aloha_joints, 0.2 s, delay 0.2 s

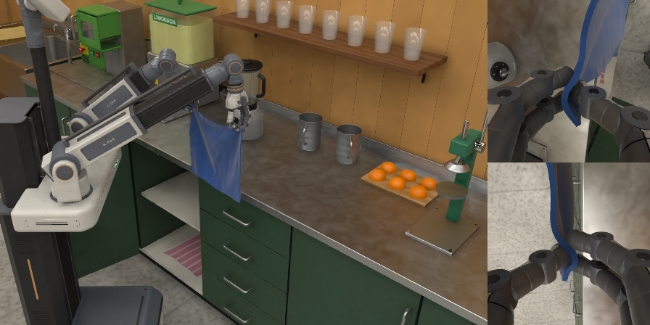R joints -12 117 251 0 -112 -33, 657 -41 1229, 9 2 -100, 70 71 8, 0, tips 0 -6 142, 12 6 144, -12 7 145. L joints -15 128 34 -23 -112 47, 474 146 1228, 33 29 -90, -65 -62 -44, 0, tips 0 7 146, 12 -4 147, -12 -3 147. Torso joints 657. Camera 628 -1809 2073, 2 87 -49, 100 -2 1
[-0.269, 2.241, 0.034, -0.407, -1.953, 0.824, 0.00, 0.000, 0.007, 0.146, 0.012, -0.004, 0.147, -0.012, -0.003, 0.147, -0.209, 2.045, 0.251, 0.000, -1.952, -0.576, 0.00, 0.000, -0.006, 0.142, 0.012, 0.006, 0.144, -0.012, 0.007, 0.145, 0.657]

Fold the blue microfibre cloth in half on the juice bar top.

[-0.270, 2.241, 0.034, -0.407, -1.953, 0.825, 0.00, 0.000, -0.017, 0.132, 0.012, 0.016, 0.137, -0.012, 0.016, 0.137, -0.210, 2.045, 0.251, 0.000, -1.952, -0.576, 0.00, 0.000, 0.008, 0.134, 0.012, -0.005, 0.139, -0.012, -0.006, 0.139, 0.657]
